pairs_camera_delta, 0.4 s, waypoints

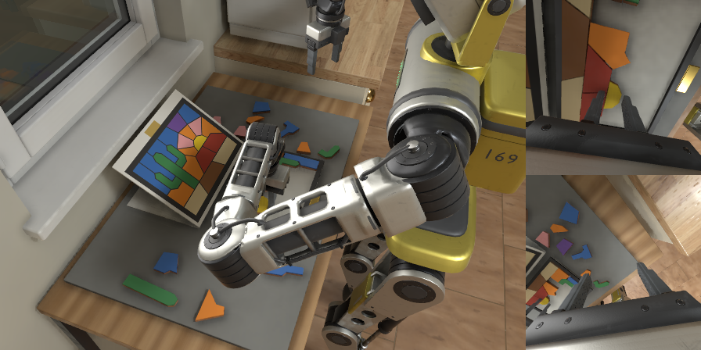R 162 -300 1119, 0 67 75, 76 -48 43, 81. L 0 64 1005, 0 66 75, 94 26 -23, 32. Base. Camera 839, 0 -66 -75

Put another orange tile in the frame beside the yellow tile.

L: position x=-8 y=+2 z=-28 | base forward=+0 left=+0 turn_left=+0.0
